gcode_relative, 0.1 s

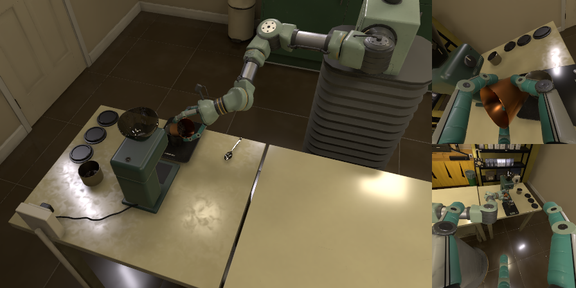R 415 -48 577, 29 82 -50, 79 -50 -36, 142, tips 0 -82 147, 71 41 147, -71 41 147. L 643 491 181, 84 38 -38, 38 -92 -8, 55, tips 0 22 147, 19 -10 147, -56 -31 147. Camera 199 1299 1111, 23 -61 -76, -95 -32 -3

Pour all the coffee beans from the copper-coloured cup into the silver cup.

T2 G91 G1 X13.5 Y-9.3 Z0.5 A-3.8 B-1.7 C0.2 S40.6
